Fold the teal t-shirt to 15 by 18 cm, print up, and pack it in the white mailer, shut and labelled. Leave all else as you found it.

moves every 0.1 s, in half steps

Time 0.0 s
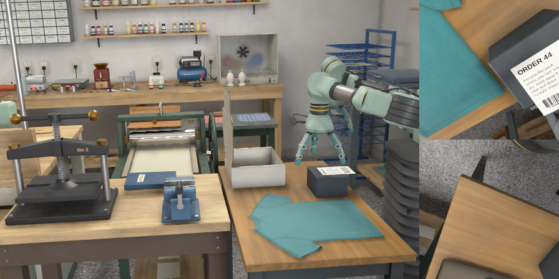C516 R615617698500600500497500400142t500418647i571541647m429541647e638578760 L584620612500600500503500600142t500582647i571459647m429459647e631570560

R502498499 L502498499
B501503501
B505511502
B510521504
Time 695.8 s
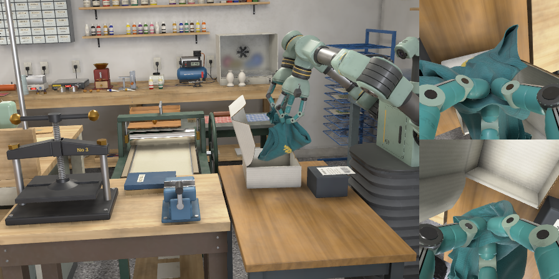C516 R556587653474595485595523480003t500489645i508502644m491503644e599543725 L558589624472596508411477461004t500511644i508496642m491496642e611547560

B494441500
B494448500
B495456500
B497465499
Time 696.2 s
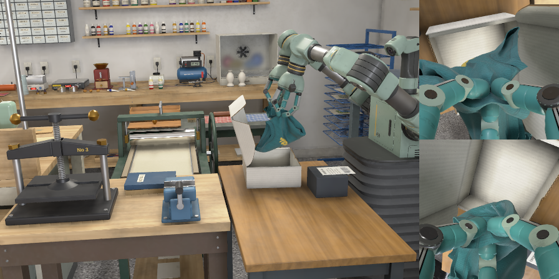C516 R556587676474595485595523480003t500489645i508502644m491503644e600543747 L558589646472596508411477462004t500511644i508496642m491496642e611547582

B498474499
R500498494 L500498494 B498484500
hold
hold
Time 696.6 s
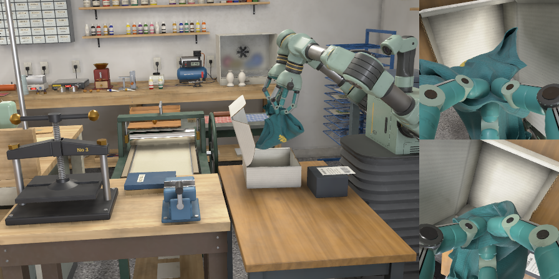C516 R556587684474595485595523480003t500489645i508502644m491503644e600543754 L558589654472596508411477462004t500511644i508496642m491496642e611547590

hold
hold
hold
hold
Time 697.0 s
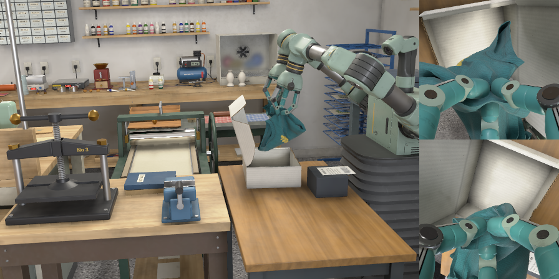C516 R556587682474595486595523480003t500489645i508502644m491503644e600543754 L558589653472596508411477461004t500511644i508496642m491496642e611547590

hold
hold
hold
hold
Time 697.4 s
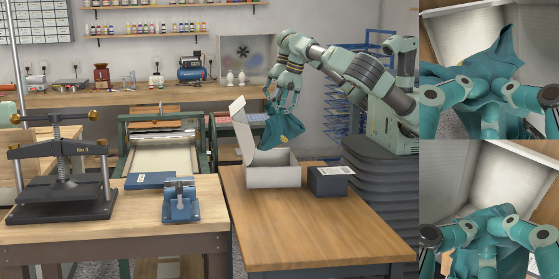C516 R556587683474595485595523480003t500489645i508502644m491503644e600543754 L558589653472596508411477462004t500511644i508496642m491496642e611546590

hold
hold
hold
hold
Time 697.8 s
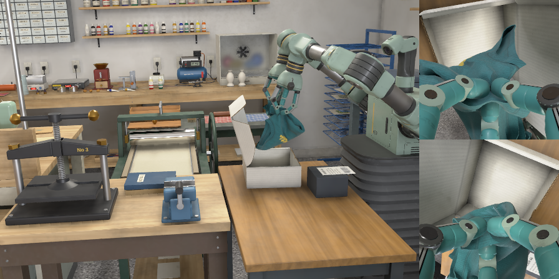C516 R556587683474595485595523480003t500489645i508502644m491503644e600543754 L558589653472596508411477462004t500511644i508496642m491496642e611546590

hold
hold
hold
hold
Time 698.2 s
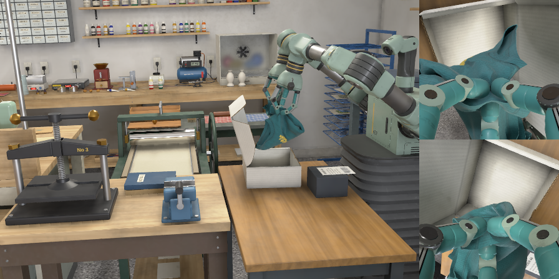C516 R556587683474595485595523480003t500489645i508502644m491503644e600543754 L558589653472596508411477462004t500511644i508496642m491496642e611547590

hold
hold
hold
hold
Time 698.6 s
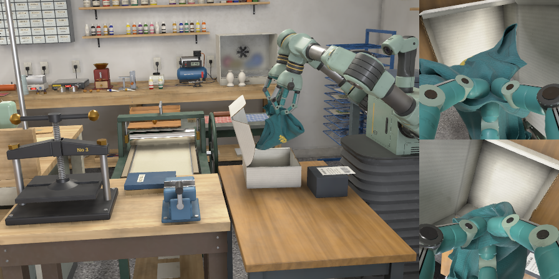C516 R556587683474595485595523480003t500489645i508502644m491503644e600543754 L558589653472596508411477462004t500511644i508496642m491496642e611547590

hold
hold
hold
hold
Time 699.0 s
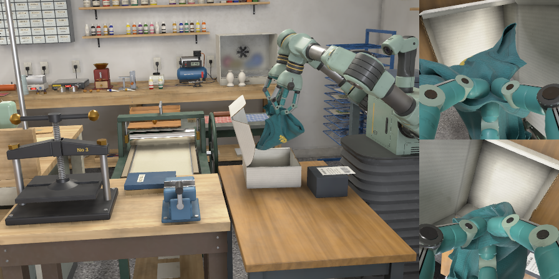C516 R556587683474595485595523480003t500489645i508502644m491503644e600543754 L558589653472596508411477462004t500511644i508496642m491496642e611547590

hold
hold
hold
hold
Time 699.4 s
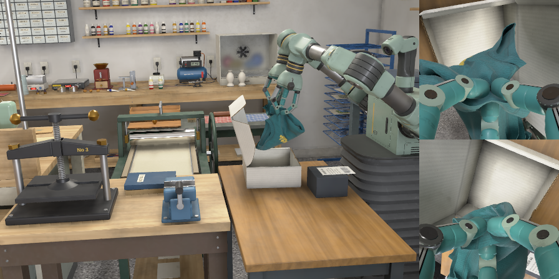C516 R556587683474595485595523480003t500489645i508502644m491503644e600543754 L558589653472596508411477462004t500511644i508496642m491496642e611547590

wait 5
R502496501 L502496501
R502486501 L502486501
R502474501 L502474501
R504456499 L504456499
R504446499 L504446499
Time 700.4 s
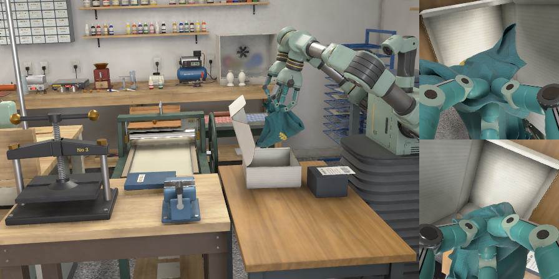C516 R556584683474595485595523480003t500489645i508502644m491503644e601542754 L558586653472596508411477461004t500511644i508496642m491496642e612545591

R504446499 L504446499
R504456501 L502456501
R502474501 L502474501
L502486501
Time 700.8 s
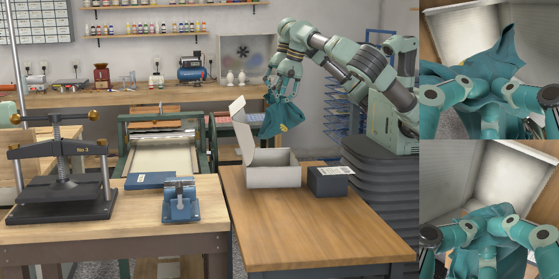C516 R556576683474595485595523480003t500489645i508502644m491503644e603538751 L558578653472596508411477461004t500511644i508496642m491496642e614541593

hold
R502496499
hold
hold
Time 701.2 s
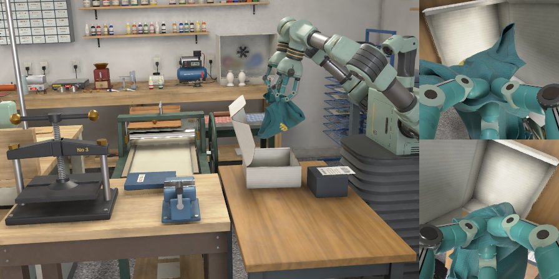C516 R556576683474595485595523480003t500489645i508502644m491503644e604538751 L558578653472596508411477461004t500511644i508496642m491496642e614541594

hold
L502498499 B500503500
B500511500
B501521500
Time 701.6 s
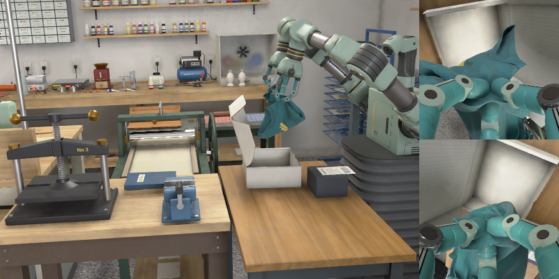C516 R556576681474595485595523479003t500489645i508502644m491503644e604538749 L558578652472596508411477462004t500511644i508496642m491496642e615541592

R503498491 B502531500
B502541500
B502549500
B502556499
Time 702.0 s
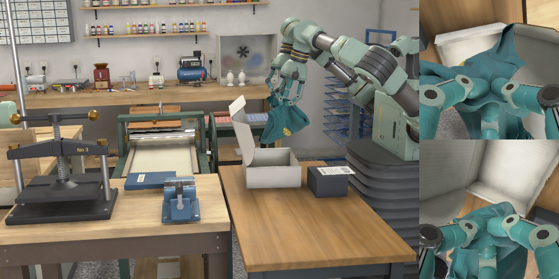C516 R557576662474595485595523480003t500489645i508502644m491503644e604538733 L559578633472596508411477461004t500511644i508496642m491496642e615541576

B502562499
B503567500
B503569500
B503571500
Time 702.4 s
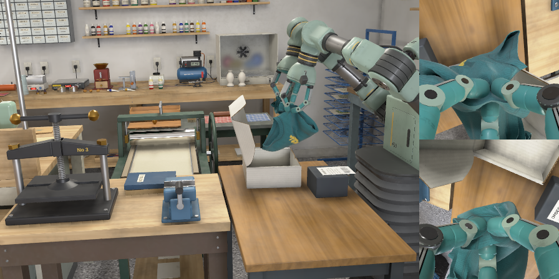C516 R558576635474595485595523479003t500489645i508502644m491503644e606538707 L560578606472596508411477462004t500511644i508496642m491496642e616541549

B503571500
B503569500
B503565500
B502560500
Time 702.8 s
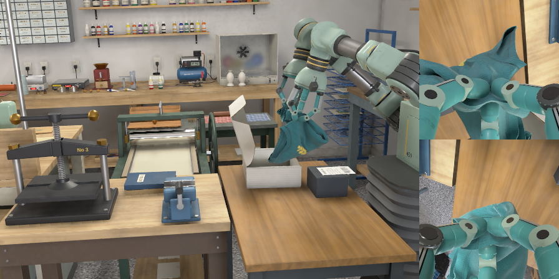C516 R559576607474595486595523480003t500489645i508502644m491503644e607538679 L561578577472596508411477462004t500511644i508496642m491496642e617541521

B502554500
B502547500
B502539499
B501529499
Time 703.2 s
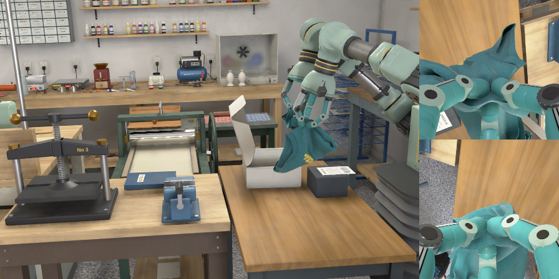C516 R560576588474596486595523479003t500489645i508502644m491503644e608538659 L562578559472596509410477462004t500511644i508496642m491496642e618541501

B501519500
hold
hold
hold
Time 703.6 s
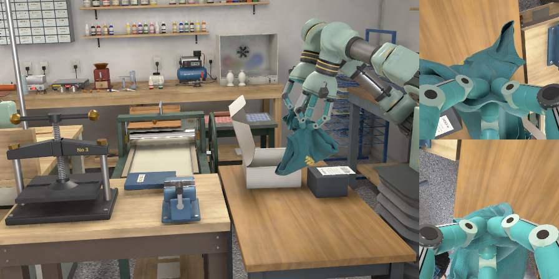C516 R560576586474595486595523479003t500489645i508502644m491503644e608538654 L562578556472596508410477462004t500511644i508496642m491496642e618541497

B500500500
hold
hold
hold
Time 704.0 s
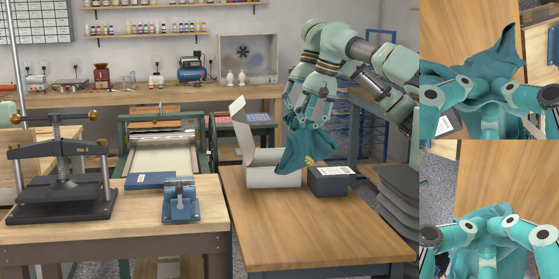C516 R560576585474595486595523479003t500489645i508502644m491503644e608538654 L562578556472596508411477462004t500511644i508496642m491496642e618541496

R498502499499500504500 L498502499501500504500
R490506501498500509500 L492506500500500508500
R478516496498500515500 L480514496500500515500
R469524493498502520500 L470522490499498519500
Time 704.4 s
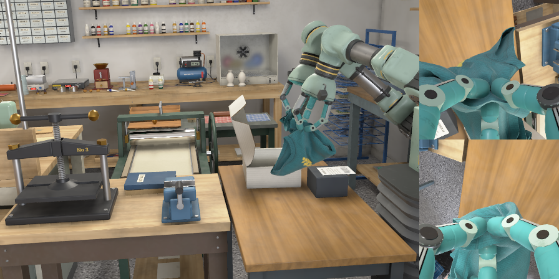C516 R558578585469594485594528479003t500489645i508502644m491503644e607539654 L560580555467594508412472462004t500511644i508496642m491496642e618542495

R461534487499502525500 L461532487499498525500
R454540485499502530500 L454538485499496530500
R454542485497500532500 L452542485500498534500
R452544485496500535500 L452542485500498535500
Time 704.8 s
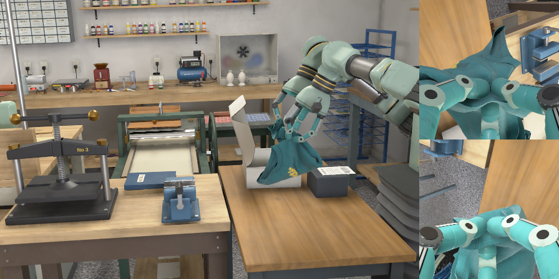C516 R549585582453587484587543478003t500489645i508502644m491503644e604543656 L551586553451587507419457461004t500511644i508496642m491496642e616547490

R457544488496500535500 L459544487500498534500
R461546489497502532500 L463542488499498532500
R470544490496502528500 L470542490500498529500
R474544491495502526500 L474542489500498527500
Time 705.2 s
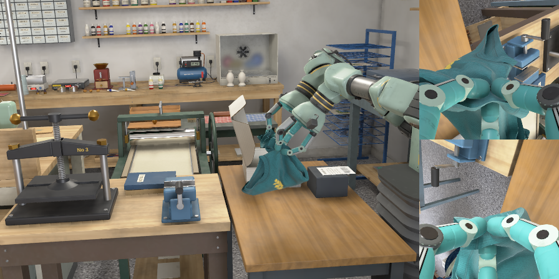C516 R541593580438576483578558476003t500489645i508502644m490503644e601548657 L544594550436576506428443460004t500511644i508497642m491496642e614553486

R476546490495500526500 L476544490502498527500
R479548492495500526500 L479546492502500527500
R481548491497500526500 L479548494502500527500
R483548493497500524500 L483550493501500523500
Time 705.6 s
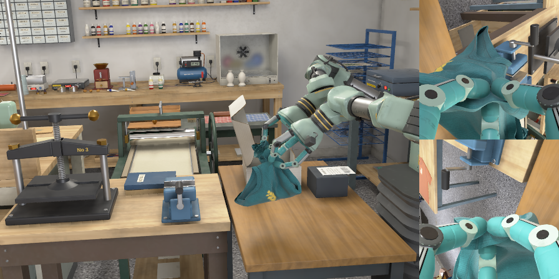C516 R537601578427565481568569474003t500489645i508502644m490503644e597554658 L539602549425566506438433459004t500511644i508497642m491496642e613560482

R488548493498500520500 L488548495499500519500
R493548496496500516500 L494546495501500516500
R502548499497500511500 L502546499500500513500
R511550501 L508548500
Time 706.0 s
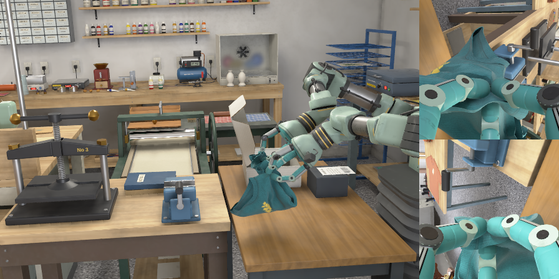C516 R535609577421558480562574473003t500489645i507502644m490503644e594559657 L538610548419558506445427459004t500511644i508497642m491496642e611566480

R517552501499500504500e488524493 L517550501499500504500t500480488
R523552499499502504500 L523552501501500504500e491526498
R527550500 L527550500
R527546500501500504500 L527546498501498504500i477512483m523512484
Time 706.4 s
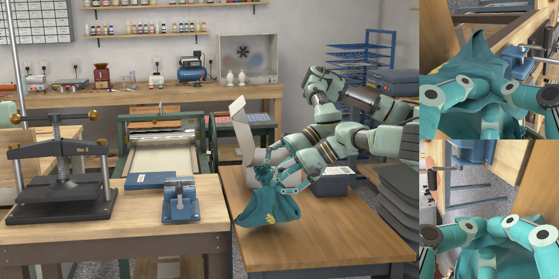C516 R539619577420556480560575472003t500489645i507502644m490503644e592563656 L541620548418557506446426459004t500511644i508496642m491496642e609570479

R523534501501500502500 L523536499
R517526501 L517524501
L511512501498500501500m523512483
L507504502t500479487
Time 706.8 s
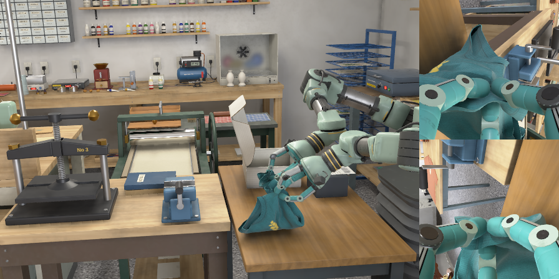C516 R541623578419556480559576472003t500489645i507502644m490503644e591565655 L544624548417556505447426459004t500511645i508497643m491496643e608573479

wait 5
L502496499
R502496499
hold
hold
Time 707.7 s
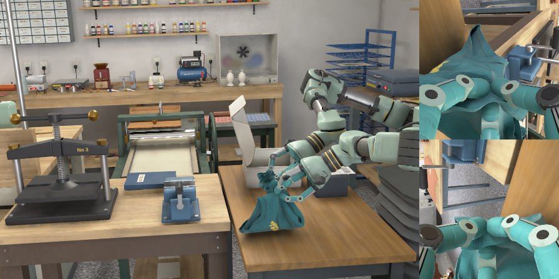C516 R541623577420556480559576473003t500489645i507502644m490503644e591565655 L544624548417556505447426459004t500511645i508497643m491496643e608573479

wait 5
R506506500 L504504499501500498500
R508514500499500496500 L508512498501502496500
R514528498500498492500 L514524498502502493500
R520534496499498490500 L520530496503504491500
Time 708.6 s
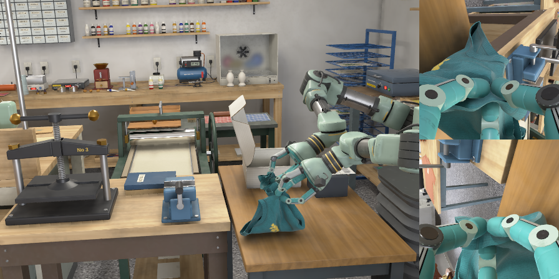C516 R542625577421557480561574472003t500489645i507502644m490503644e590567655 L544626548419558506445427459004t500511645i508497643m491496643e608574478

R524536497498498488500 L524530497505502488500
R529532498498498488500 L528526496505502488500
R531520499500498487500 L531518499503502489500
R534512500500500487500 L535510500502502487500
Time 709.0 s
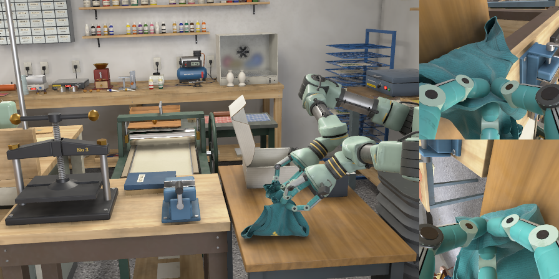C516 R546632577425563479566570473003t500489645i507502644m490503644e589570655 L549632547423563509440432458004t500511645i508497643m491496643e609577476

R539504503503500489500 L538504501500502487500e505492496
R543502504501500489500 L542502502500502487500e506488498
R547500503503498489500 L547500503500502487500
R547500504500500487500e504488501 L549500504500500487500
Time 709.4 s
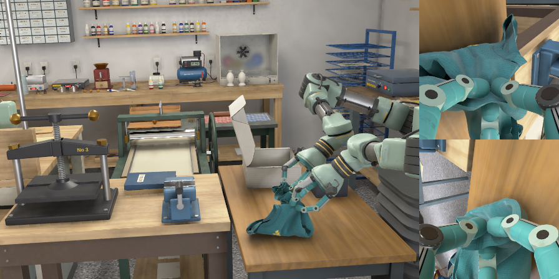C516 R553633577430568479571565474003t500489645i507502644m490503644e590569655 L556633547428569510434437458004t500511645i508497643m491496643e610576475

R547502504502500487500 L547500504500500487500
R547502504502500487500 L547502504498500488500i476513482
R547504504502498487500 L545504505498502488500
R547506504502498487500 L547508504500502487500
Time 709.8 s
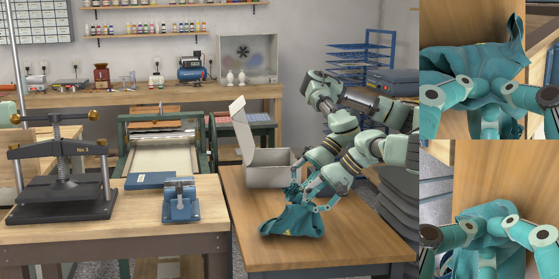C516 R561634578435574480576560475003t500489645i507502644m490503644e590566655 L564634548433574510430442458004t500511645i508497643m491496643e611574475

R547510504500498487500 L547510504500500485500
R545510503500500487500 L547510504500500485500
R539510503500500487500 L539508503500500487500
R530506501502500491500 L528506504500502492500
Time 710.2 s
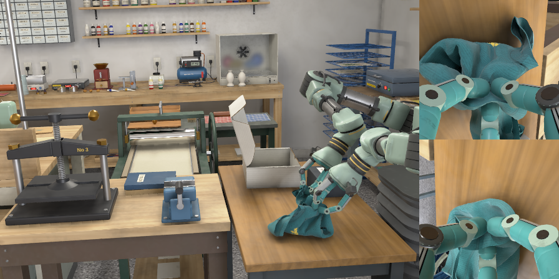C516 R569636578441578480580554476003t500489645i507502644m490504644e590567655 L571636549439579510425448459004t500511645i508497643m491496643e611574475

L517502501
L509500502499500498500
hold
R502498501
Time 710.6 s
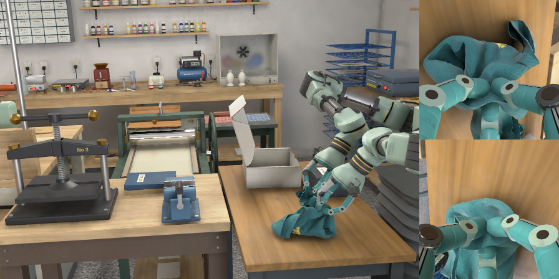C516 R571637578443580480582553476003t500489645i507502644m490504644e590567655 L573637549441580510424450459004t500511645i508497643m491496643e611574475

hold
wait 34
R502496501502498499500 L502496501500504500500
R502494501502494499500 L502494501498506501500
R502492501506488498500 L502492499494512500500
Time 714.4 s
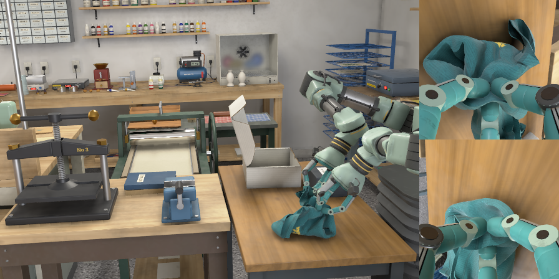C516 R571636579443580480582553478003t500489645i507502644m490504644e590567655 L573636549441580511423449461004t500511645i508497643m491496643e611574474

R502490501508482500500 L502490499491518498500
R502488501510476499500 L502488499489524497500e512486492
R503486503512470498500e513486515 L504486501487528498500
R504486501515466500500 L504486501485532498500
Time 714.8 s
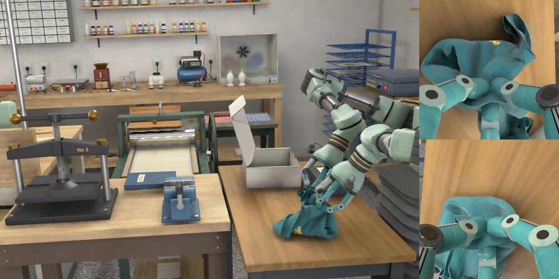C516 R571635579447582477585553494003t500490645i507502644m490503644e592565657 L573635549444582514418448476004t500511645i508496643m491496643e613571473

R505486503516464499500 L504486501485536498500
R505486503518464499500 L504488499484538496500
R502488501518464499500t500508496 L504488499484538496500
R502490501516464499500 L504490501482536497500
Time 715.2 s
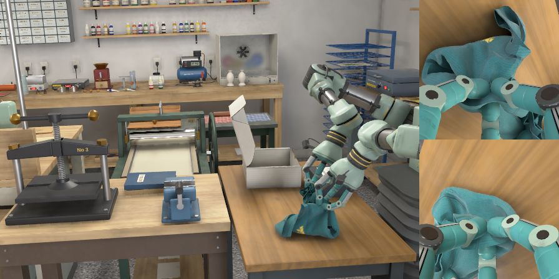C516 R572633579453585475583552518003t500490645i507502644m490503644e594562660 L574633549449584518414449499004t500511645i508496643m491496643e615569471

R504494501516466499500 L506492500485534498500
R505494503515466500500 L504494501485532500500
R507496502513468502500 L506494500488532502500
R507496502509466503500i489495493 L508496500488534502500
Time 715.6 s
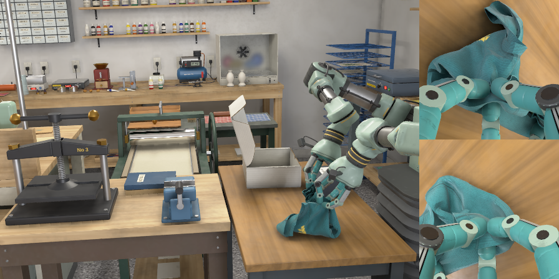C516 R572633579457586474577550539003t500490645i507502644m490503645e595560661 L575632549453586520416450521004t500511645i507496643m490497643e617567471

R509498503509466503500 L508498500490534501500
R509498503509466503500m513495493 L511500501490534501500e508494493
R511500503511466503500 L511500501490534501500
R511500501511466503500 L511498501489534503500
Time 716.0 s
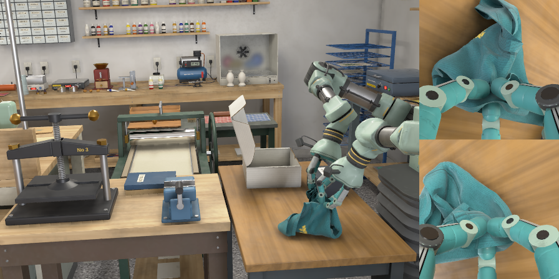C516 R574633579461587470567549557003t500490645i507502644m490503645e596560663 L576633549457587524423451541004t500511645i507496643m490497643e619566469

R511498503511466503500e506494507 L511498501489534503500
R511498503509466503500e508492506 L513498500489534503500
R513498502509466503500 L513498500490534501500
R513500502509466503500 L513498500490534501500
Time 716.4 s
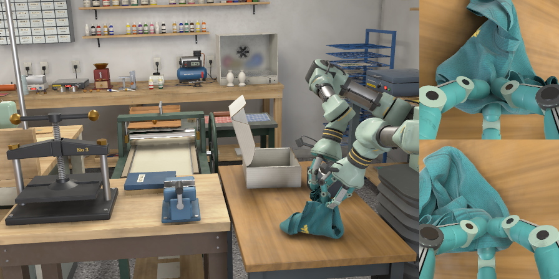C516 R576633579466588468552546572003t500490645i507502644m490503645e597558664 L578633549461588526434453558004t500511645i507496643m490497643e620566468

R513500502509466503500 L513500500490534501500m525511482
R511500503510466505500 L513500500489536503500
R513500502509464508500 L513500500491536505500
R515502502509464508500 L515500500492536507500
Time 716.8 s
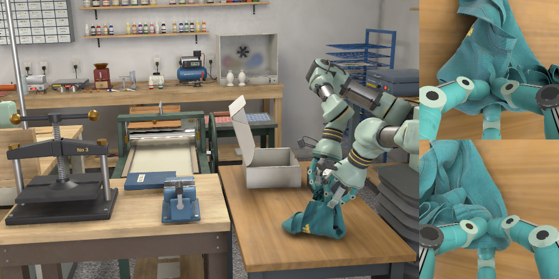C516 R578633579470589466534543583003t500490645i507502644m489503645e598558665 L580633549465589529449456574004t500511645i506496643m490498643e621565467

R516502504509464508500 L515502500492536507500
R515502502509464508500 L516504499492536507500
R516504504507464508500t500509495i488494492m515495492 L515504502492536507500
R516504504507466508500t500512493i485493490m518493489 L517504501492534507500e504496499
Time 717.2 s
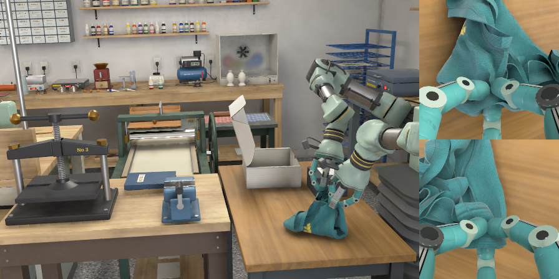C516 R580634579473589464513540591002t500490645i506502644m489502645e598558666 L582634550468589532467458585004t500511645i506495643m489498643e622566466

R516504504507466508500t500514492i482491488m521492487 L517504501492534507500
R516504504506466507500t500517490i480490485m524490484 L517504501492534507500
R518506503506468507500t500519488i478488482m527489481 L516506499492532507500
R518506503506470507500t500521486i475487479m529488478 L517506501493530506500
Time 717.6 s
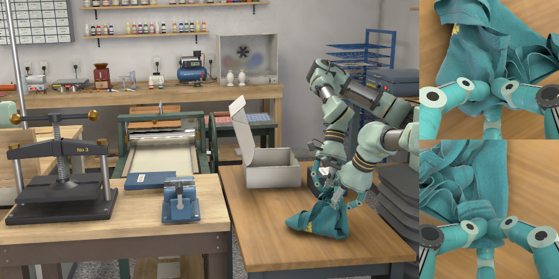C516 R583636580476590462493537593001t500490645i505502644m489502644e599558668 L585636550471590533487462591004t500511645i506495643m489498643e623565466

R518506503506472507500e501496498 L519506501493530506500
R518506503506472507500 L519506501495528506500
R520506502504472505500 L521506500495528506500
R522508504504472505500 L523508499497526505500
